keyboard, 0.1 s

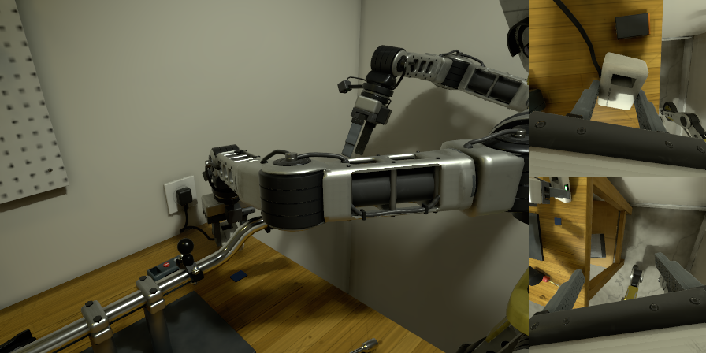R 197 255 767, -35 93 -10, 47 26 84, 105. L -107 431 699, -7 98 18, 92 -1 39, 51. Camera 1370, -2 37 93, 100 6 0

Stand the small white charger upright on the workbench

R> a10 f10 s2 q2 j3 L> x5
